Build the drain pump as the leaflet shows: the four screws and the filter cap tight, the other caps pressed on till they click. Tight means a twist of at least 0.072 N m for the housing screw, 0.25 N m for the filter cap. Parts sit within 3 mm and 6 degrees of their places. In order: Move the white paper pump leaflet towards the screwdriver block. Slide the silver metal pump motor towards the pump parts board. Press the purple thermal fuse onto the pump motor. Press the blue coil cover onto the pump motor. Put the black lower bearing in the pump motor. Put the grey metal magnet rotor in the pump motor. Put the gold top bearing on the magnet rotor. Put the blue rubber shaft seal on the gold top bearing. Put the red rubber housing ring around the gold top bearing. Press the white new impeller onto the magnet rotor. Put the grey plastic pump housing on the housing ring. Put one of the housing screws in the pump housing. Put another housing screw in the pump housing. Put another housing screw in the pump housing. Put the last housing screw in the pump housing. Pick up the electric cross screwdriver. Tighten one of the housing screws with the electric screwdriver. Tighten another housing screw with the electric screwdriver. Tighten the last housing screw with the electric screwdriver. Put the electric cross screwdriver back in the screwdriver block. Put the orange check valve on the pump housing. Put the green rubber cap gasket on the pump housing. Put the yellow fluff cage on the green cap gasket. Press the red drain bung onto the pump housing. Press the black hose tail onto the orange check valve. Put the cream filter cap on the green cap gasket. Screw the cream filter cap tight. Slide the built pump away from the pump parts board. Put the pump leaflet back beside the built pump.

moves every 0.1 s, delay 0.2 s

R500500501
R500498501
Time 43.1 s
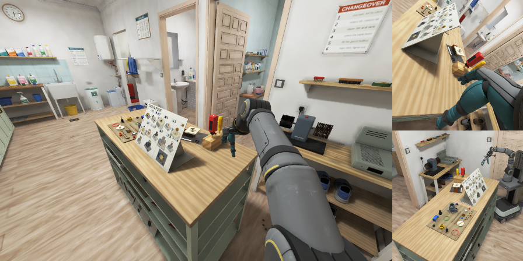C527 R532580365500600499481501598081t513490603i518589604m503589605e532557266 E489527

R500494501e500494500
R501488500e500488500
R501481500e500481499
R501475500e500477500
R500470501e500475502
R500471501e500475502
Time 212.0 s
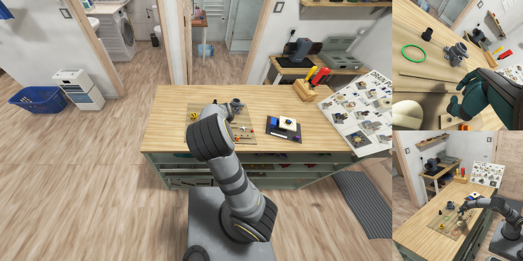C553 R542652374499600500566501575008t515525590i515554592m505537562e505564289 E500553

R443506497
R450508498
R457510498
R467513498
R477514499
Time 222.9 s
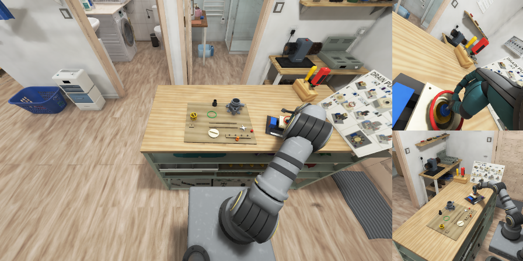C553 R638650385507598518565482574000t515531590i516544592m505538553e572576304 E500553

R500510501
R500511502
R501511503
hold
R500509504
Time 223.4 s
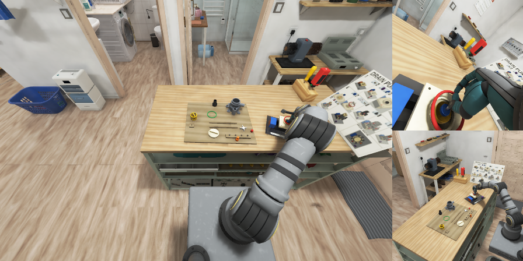C553 R639650385508598520565480574000t515531590i516544592m505538553e573576303 E500553

hold
hold
hold
R499501503498500501500
R499500504496500503500
R499499504495500504500
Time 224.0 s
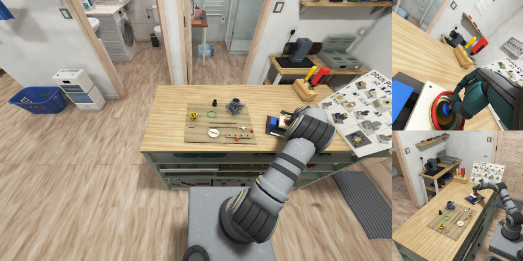C553 R639653385508598519564480574000t514531590i516545592m505538553e573577303 E500553

R499498502495500504500
hold
R500498500
hold
hold
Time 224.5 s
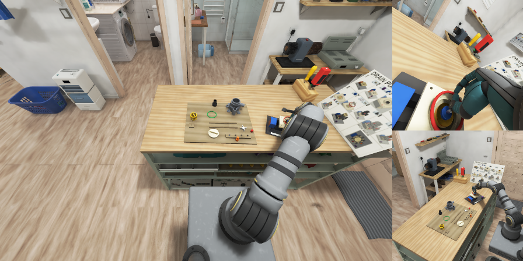C553 R638652386503599513565488575000t514531590i516544592m505538553e572579305 E500553

hold
R500499500499500502500
R500498499498500504500
R500498498496500505500
R499500498495500505500
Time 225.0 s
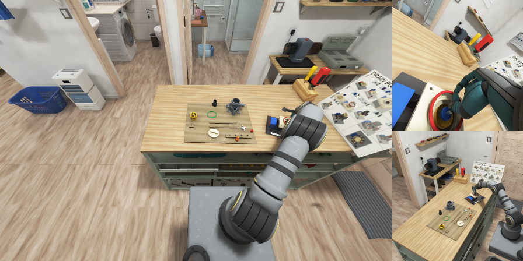C553 R638652386502599513565489575000t515531590i516544592m505538553e572579305 E500553

R498501499495500504500
R498501499497500503500
R499501499498500502500
hold
hold
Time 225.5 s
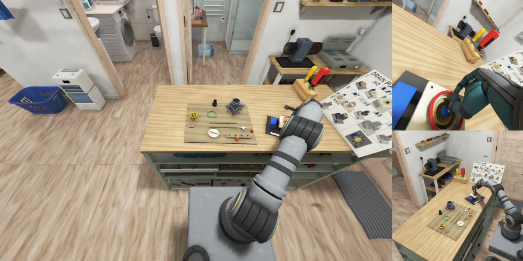C553 R638652385496600507566498576000t515531590i516544592m505538553e572581306 E500553

hold
Ri500497498
Rt500501499i500499499
Rt500499500i500501500
Rt500498500i500501500
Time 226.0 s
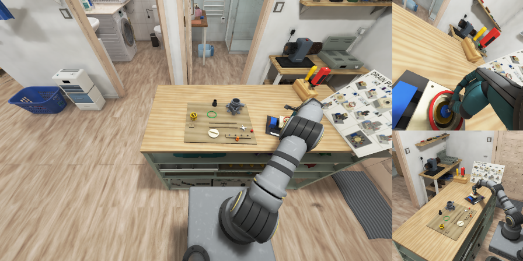C553 R638652385494600506566499576000t515531590i516544592m505538553e573582307 E500553

Rt500497500i500502500
Rt500496500i500503500
Rt500492501i500507500m500500501
Rt500491502i499506500m500499505
Rt500490502m500500505
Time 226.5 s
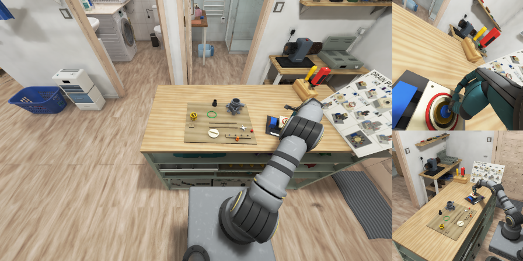C553 R638652385494600506566499576000t515530589i516547592m505538553e573582307 E500553

Rt500490502m500500505
R498501499m500500505
R497495499t501491502
R496485499
R494475496t502497501
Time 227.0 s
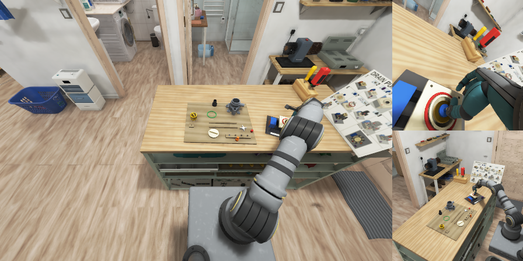C553 R638652385494600505565500576010t513522590i515553592m505537561e573582307 E500553

R494471493t501503500m500500501
R495478493t500507498
Rt500507498
R499497499t500505499
hold
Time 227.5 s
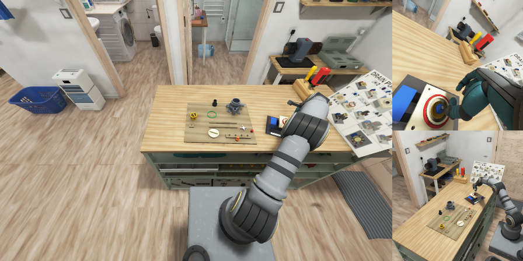C553 R636643383495600506566499576011t515521591i515553592m505537562e570575304 E500553

hold
R500499500t499500501
Rt500498503i499504504m500500503
Rt500488511i499515511m499501516
Rt500476514i502527513m498524537
Rt499470509i505530506m499546537
Rt498477503i503518501m500544523
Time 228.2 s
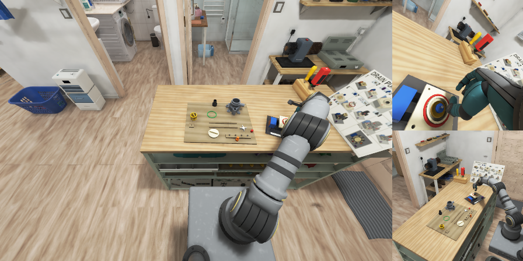C553 R636642382495600506566499576013t515522595i514559598m505536568e570575304 E500553

Rt498487499i504506499m502531506
Rt499494499i502503500m502515500
hold
hold
R487502499t500504501i500493501m500496500
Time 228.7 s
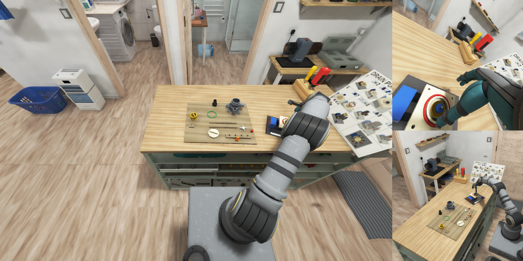C553 R636642382495600506566499576081t513492604i519587605m505585606e570575304 E500553

R472504498499499499500t500510501i500487501m500490500
R454506497t500514501i500486501m500488500
R443507496498499499500t500512500i500489500m500488500
R436508495498498499500t500511500i500489500m500488500
R434508495498498499500t500511500i500489500m500488500
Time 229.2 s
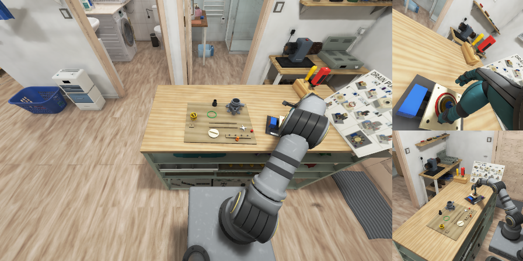C553 R628643382495600505565499576067t513499605i520576606m506580605e565570303 E500553

R434509495498498499500t500512500i500489500m500488500
R434509496497498499500t500511500i500495500m500488500
R434510496497498499500t500508500i500494500m500495500
R435510496497498499500t500503500m500496500
R443512496t500502499i500497499m500497499
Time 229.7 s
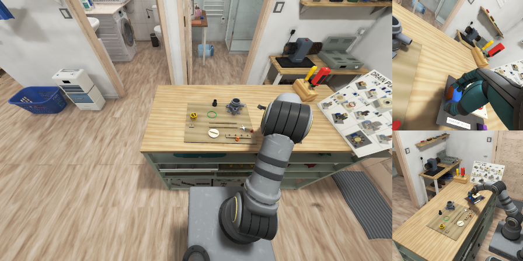C553 R599647379497600503563500578032t513517605i520561606m505562605e547561300 E500553

R452513497498499499500t500510497i500494498m500493498
R464516498t500501500i501500500m500499500
R474516499
R485512499
R494506500i500501500
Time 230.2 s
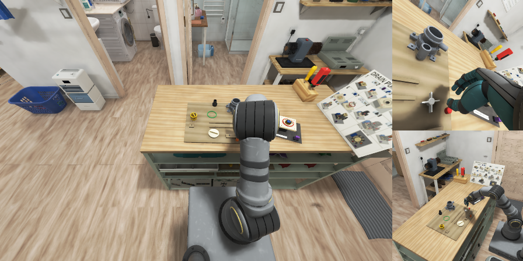C553 R576652378499600500561501579017t513525603i520554604m505555604e530560299 E500553

hold
hold
hold
hold
hold
hold
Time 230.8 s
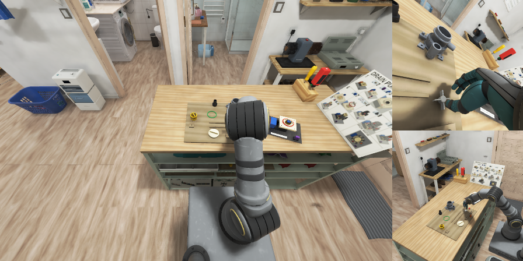C553 R571656377499600499561501579023t513521605i520557605m506557605e527561300 E500553

R501500500
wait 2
R500508500500501501500
R500515501500502501500
R500519501500503500500
R500518501
R500516501500502500500
R500514500
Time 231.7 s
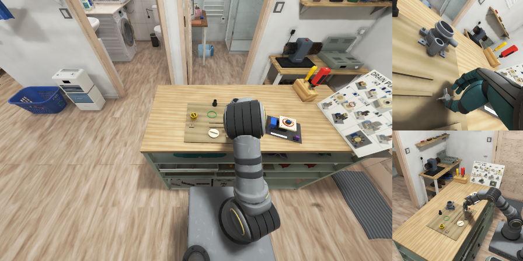C553 R571660377498600499563502578023t513521605i520557605m506557605e527563303 E500553

R500509500
hold
hold
R501500500
hold
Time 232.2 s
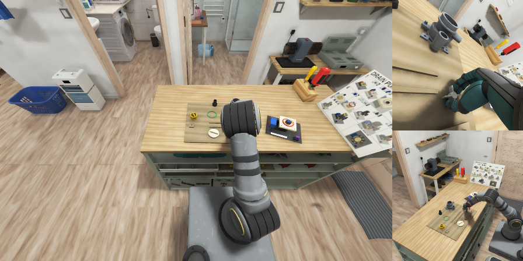C553 R571666377498600499564502577023t513521605i520557605m506557605e526566306 E500553

Rt500503500i500498500m500497500
Rt500506500i500496500m500495500
R500499500i500496500m500495500
Rt500505500i500495500m500495500
Rt500504499i499499500m500498499
Rt501510497i499497499m500496498
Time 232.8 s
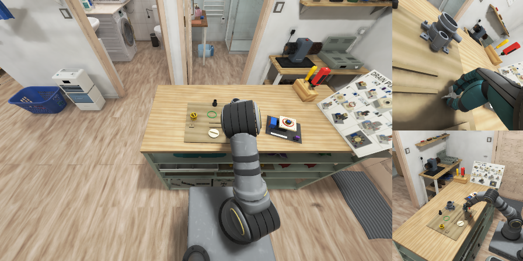C553 R571666377498600499564502577016t513525605i520554605m506553606e526566306 E500553

Rt501516494i499494498m499494497
Rt501516494i499493497m499493497
Rt501515495i499492498m499491497
Rm499491496
R501499501
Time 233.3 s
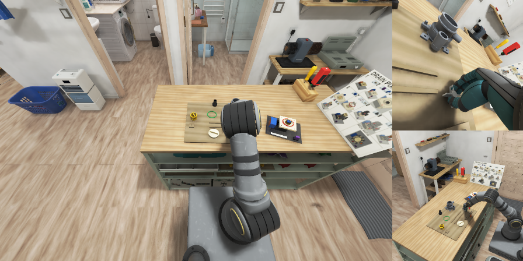C553 R571666377498600499564502577012t514528604i520553605m505553605e526566306 E500553

R501497501t500514495
R501495500
R500492500
R500488500
R500484500
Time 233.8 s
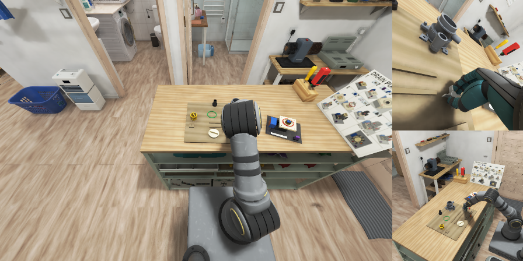C553 R571665378498600499564501577012t513528604i519552605m505552605e526566305 E500553

R500480500
R500480500
R501482500
R501489500
R501495500
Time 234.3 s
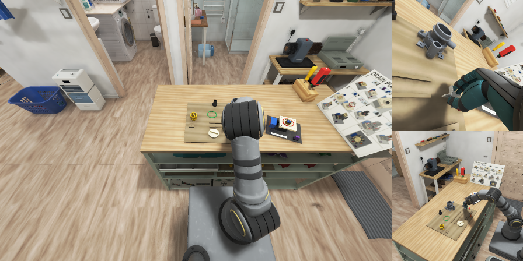C553 R571658378498600499564501577012t513527604i519552605m505552605e526563302 E500553

hold
hold
R509492500
R519485500
R536481500
R549482501e529497502
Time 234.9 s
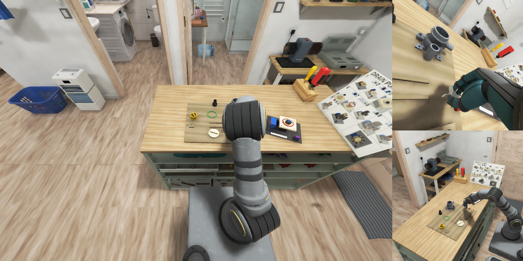C553 R571654377498600499564502577012t513527604i519552605m505552605e526561300 E500553

R560484503499501499500t499515495e534502506
R565486504e537506508
R567488503
R567489501
R566490500500501499500
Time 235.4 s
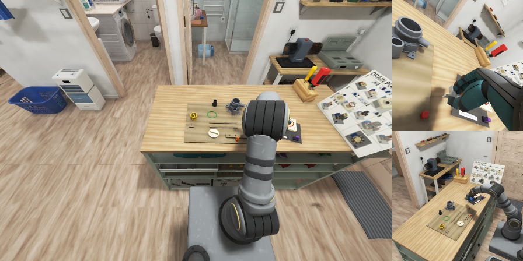C553 R589648378499600499565502576012t512527604i519552605m505552605e539561301 E500553

R564491501
R559494501
R551498501500500500500
R540503501
R528506501
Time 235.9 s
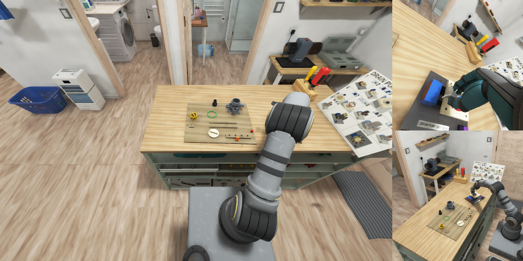C553 R621643379500600498565502576012t512527604i519552605m505552605e556567304 E500553

R516505500
hold
hold
R500500500
hold
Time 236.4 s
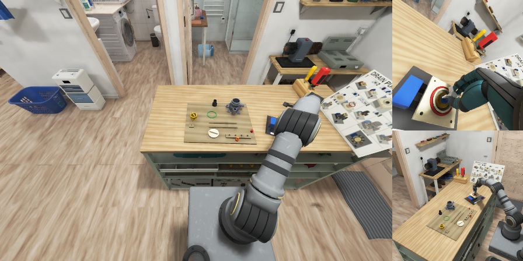C553 R633644379499600497565502576012t512527604i519552605m505552605e565573306 E500553

hold
R499501500502500499500
R498503499503500498500
R498504499
R498504499
R499504500
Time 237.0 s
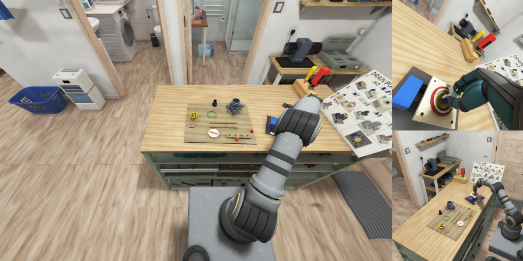C553 R633645379501600500565499576012t512527604i519552605m505552605e564573305 E500553

R499504500
hold
hold
hold
R500504500
R499507499
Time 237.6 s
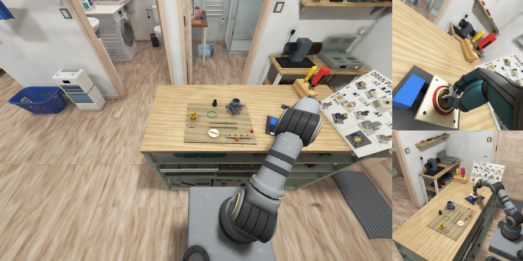C553 R632647379501600500565499576012t512527604i519552605m505552605e564572305 E500553

R499509499
R499511499
hold
R499511499t502514496
hold
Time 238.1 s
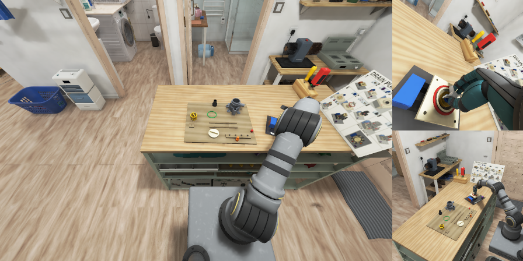C553 R633647379502600501565498576012t511527604i519551605m505552605e565572306 E500553

hold
hold
R499507500
R499505499
R499503499
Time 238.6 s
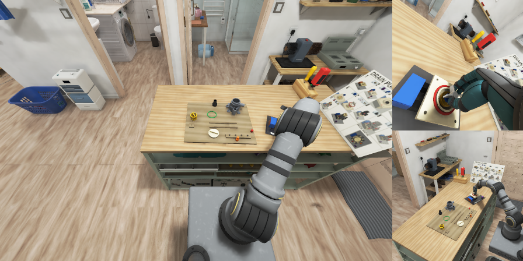C553 R633647379502600501565498576012t512527604i519551605m505552604e565572306 E500553

R500501499
R500498500
R500496500
R499494500
R499493500t502516495m500493498
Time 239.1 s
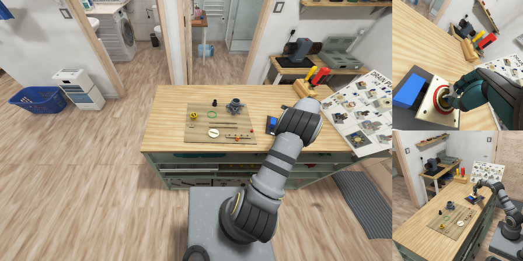C553 R632647379501600500565499576012t512527604i519551605m505552605e564572305 E500553

R500495500
hold
Rm499492497
hold
hold
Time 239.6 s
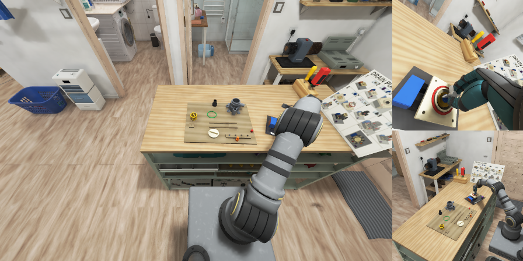C553 R632645379501600500565499576012t512527604i519551605m506552605e564572305 E500553

R500501501500500497500
R500503501500500494500
R499504501
R499504500
R500504500
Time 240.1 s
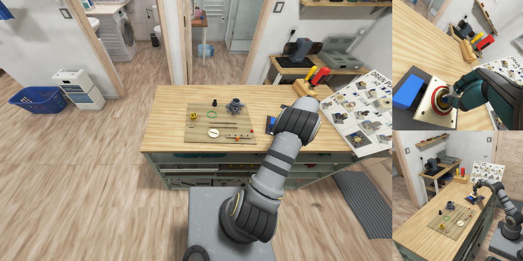C553 R632646379505600500565496576012t512527604i519551605m505552605e563571305 E500553

R500504500
R500503500
hold
hold
R500504499
R500506499
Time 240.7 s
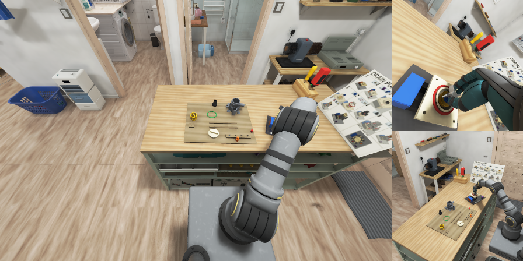C553 R632647379507600500565495576012t512527604i519551605m505552605e562572306 E500553

R500509499
R500511499500500500500
hold
hold
hold
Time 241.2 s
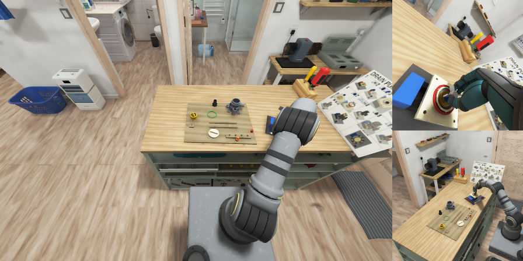C553 R633647379507600501565494576012t512528604i519551605m505552605e563572306 E500553

R499507500
R499504500
R499502500
R500500500
R500498500
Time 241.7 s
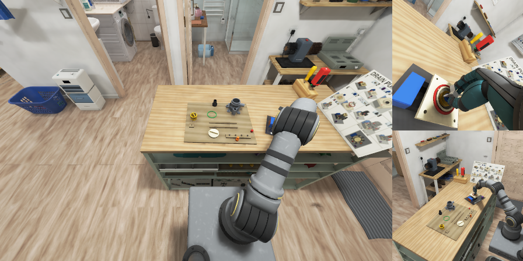C553 R633647379507600501565494576012t512528604i519551605m505552605e563572306 E500553

R500496500
R500493500
R500492500
hold
hold
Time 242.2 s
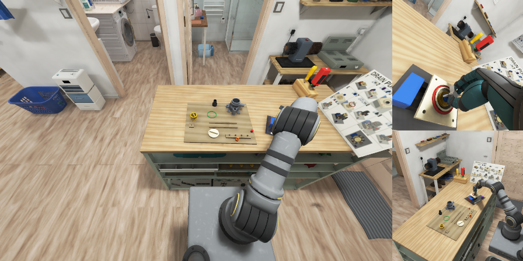C553 R632646378507600501565495576012t512527604i519551605m505552605e562571305 E500553

hold
R500502502497500498500
R500504503495500496500
R500505503495500496500
R500504501
R501504500
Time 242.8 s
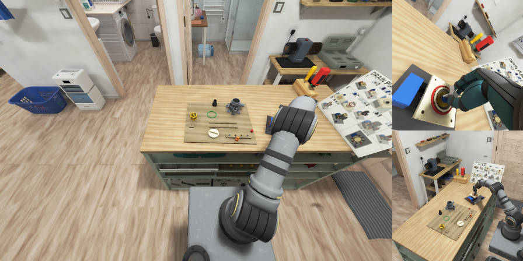C553 R632645379508600499565496576012t512527604i519551605m505552605e561572307 E500553

R501504499
hold
R500501500
hold
hold
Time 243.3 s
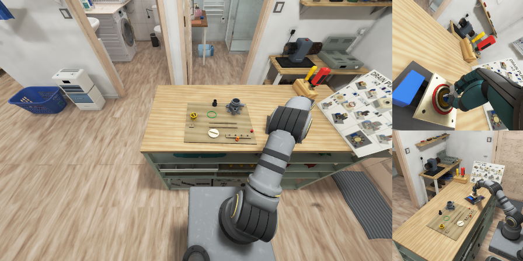C553 R633647379511599496565496576012t512527604i519551605m505552605e560573308 E500553

R500503500
R499506499
R499509499
R500508500
hold
Rt501514495i500494498m499491496
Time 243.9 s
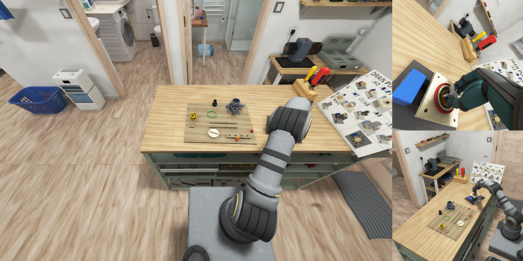C553 R633649379511599496565496576012t512527604i519551605m505552605e560573308 E500553

R499503500
hold
hold
R499502500t500510497i501496499m499494498
Rt500507498i501498499m500495498
R499501500t500505498m500496498
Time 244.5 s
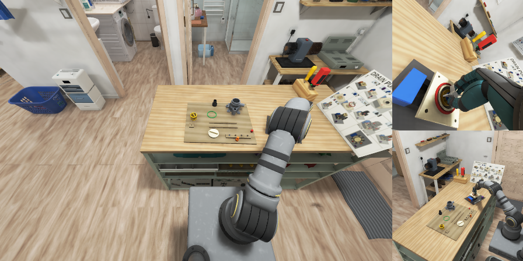C553 R633650379511599496565496576012t512527604i519552605m505552605e560574308 E500553

R500500500t500504499i500499500m500497499
hold
Rt500503500i501500500m499497500
Rm499498500
Rt500503499
Rt500502499m500498499
hold
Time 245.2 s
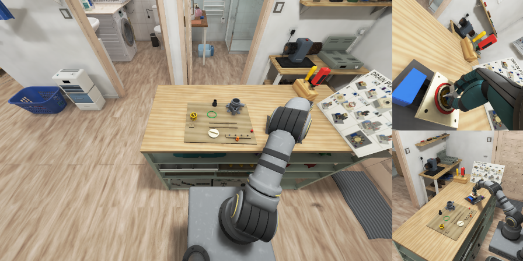C553 R633649379511599496565496576014t513526605i520553605m505553606e561574308 E500553

R499500500
R499499500
hold
R499498500
R500497500
R500497501
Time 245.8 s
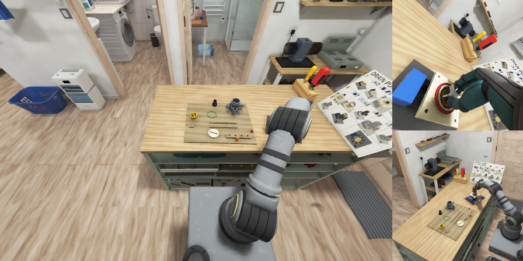C553 R633649379511599496565496576015t512526604i520553605m506553605e560574308 E500553

R500497501
Rt501502500
hold
hold
hold
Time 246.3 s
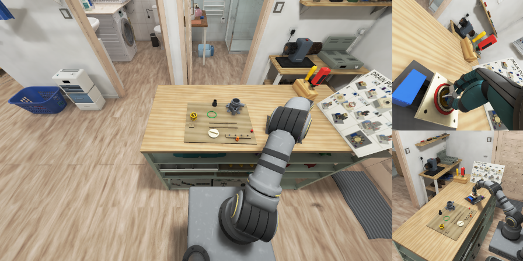C553 R633649379511599496565496576015t512525605i520553605m506553605e560573308 E500553

Rt500501500m500499500
Rt500500499m500501500
Rt500499500i500501500
Rt500498500i500502500m500502500
Rt500498500i500503500m500502500
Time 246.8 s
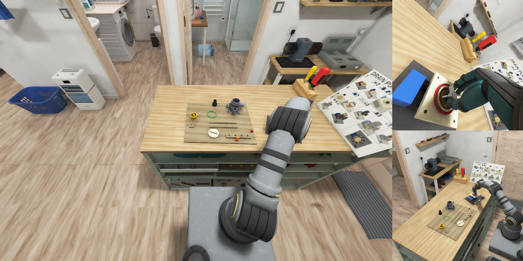C553 R633648379511599496565496576016t513524605i520553605m506553605e560573308 E500553

hold
R500497499
R500492499
R501485499
R501479499t500501500
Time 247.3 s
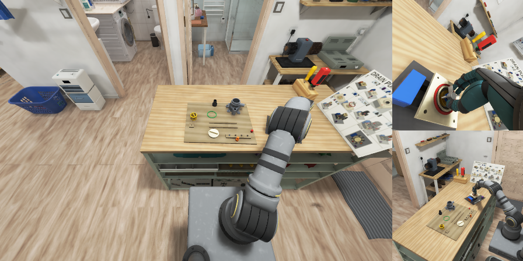C553 R633648379511599496565496576021t512522605i521556605m506556605e560573308 E500553

R501480499
R500487500
hold
hold
hold
